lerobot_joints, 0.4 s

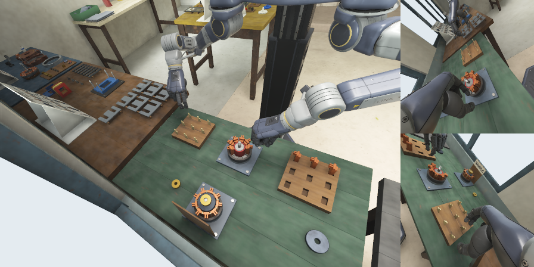R joints 103 58 -77 127 79 -82 -13, 345 -296 929, 0 0 -100, 87 50 0, 52, tips 15 14 124, 24 81 126, 6 80 125, -10 40 66, -21 39 59. L joints 52 94 -101 112 102 -41 -28, 405 78 910, 9 -1 -100, -19 98 -3, 8, tips 15 -30 125, 15 -63 126, 7 -43 74, -10 -40 66, -21 -39 59. Torso joints 530. Base. Camera 780 165 1441, -46 -45 -77, -53 83 -17
{"right_j1.pos": 102.7, "right_j2.pos": 58.1, "right_j3.pos": -76.8, "right_j4.pos": 126.9, "right_j5.pos": 78.5, "right_j6.pos": -82.1, "right_j7.pos": -13.0, "right_grip.pos": 54, "right_thumb_x.pos": 15.0, "right_thumb_y.pos": 13.8, "right_thumb_z.pos": 124.0, "right_index_x.pos": 23.7, "right_index_y.pos": 80.8, "right_index_z.pos": 125.6, "right_middle_x.pos": 6.4, "right_middle_y.pos": 80.5, "right_middle_z.pos": 125.3, "right_ring_x.pos": -9.6, "right_ring_y.pos": 39.9, "right_ring_z.pos": 65.9, "right_little_x.pos": -21.5, "right_little_y.pos": 38.8, "right_little_z.pos": 59.1, "left_j1.pos": 52.4, "left_j2.pos": 94.2, "left_j3.pos": -101.0, "left_j4.pos": 112.4, "left_j5.pos": 102.4, "left_j6.pos": -40.7, "left_j7.pos": -27.8, "left_grip.pos": 9, "left_thumb_x.pos": 15.0, "left_thumb_y.pos": -30.1, "left_thumb_z.pos": 124.9, "left_index_x.pos": 15.4, "left_index_y.pos": -63.0, "left_index_z.pos": 125.8, "left_middle_x.pos": 6.6, "left_middle_y.pos": -43.5, "left_middle_z.pos": 74.0, "left_ring_x.pos": -10.2, "left_ring_y.pos": -40.0, "left_ring_z.pos": 65.9, "left_little_x.pos": -21.1, "left_little_y.pos": -39.0, "left_little_z.pos": 59.4, "t1.pos": 530.2, "forward.pos": 0.0, "left.pos": 0.0, "turn_left.pos": 0.0}

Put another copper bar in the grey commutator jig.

{"right_j1.pos": 102.8, "right_j2.pos": 57.9, "right_j3.pos": -77.1, "right_j4.pos": 126.9, "right_j5.pos": 78.2, "right_j6.pos": -82.0, "right_j7.pos": -13.1, "right_grip.pos": 54, "right_thumb_x.pos": 15.1, "right_thumb_y.pos": 14.5, "right_thumb_z.pos": 124.1, "right_index_x.pos": 23.7, "right_index_y.pos": 80.7, "right_index_z.pos": 125.6, "right_middle_x.pos": 6.3, "right_middle_y.pos": 80.5, "right_middle_z.pos": 125.3, "right_ring_x.pos": -9.6, "right_ring_y.pos": 39.9, "right_ring_z.pos": 65.8, "right_little_x.pos": -21.0, "right_little_y.pos": 38.9, "right_little_z.pos": 58.5, "left_j1.pos": 53.4, "left_j2.pos": 87.5, "left_j3.pos": -96.4, "left_j4.pos": 105.4, "left_j5.pos": 113.7, "left_j6.pos": -56.1, "left_j7.pos": -55.4, "left_grip.pos": 8, "left_thumb_x.pos": 15.1, "left_thumb_y.pos": -30.0, "left_thumb_z.pos": 124.9, "left_index_x.pos": 15.3, "left_index_y.pos": -63.3, "left_index_z.pos": 125.9, "left_middle_x.pos": 6.6, "left_middle_y.pos": -43.4, "left_middle_z.pos": 74.0, "left_ring_x.pos": -10.3, "left_ring_y.pos": -40.1, "left_ring_z.pos": 66.0, "left_little_x.pos": -20.8, "left_little_y.pos": -38.9, "left_little_z.pos": 59.3, "t1.pos": 531.8, "forward.pos": -0.2, "left.pos": 0.2, "turn_left.pos": 0.0}
